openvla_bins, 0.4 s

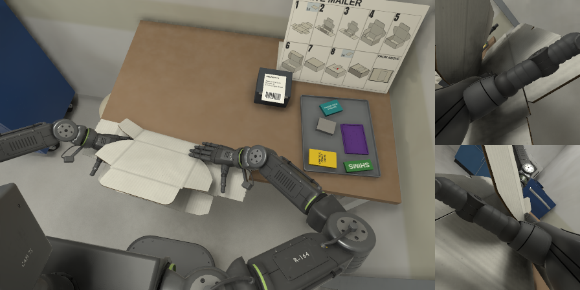R -8 69 909, -24 33 91, -92 -39 -10, 81, tips 103 1 26, 22 130 67, 3 132 82, -15 122 82, -33 105 70. L -334 39 947, 18 41 90, -98 -1 20, 81, tips 103 -1 27, 23 -122 79, 2 -132 82, -17 -122 81, -33 -104 70. Base. Camera 1652, 1 -42 -91

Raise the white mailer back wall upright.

128 128 128 128 128 128 255 128 128 128 128 128 128 128 128 128 128 128 128 128 128 128 128 128 128 128 128 128 255 128 128 128 127 134 133 132 130 129 133 129 129 128 128 129 128 128 128
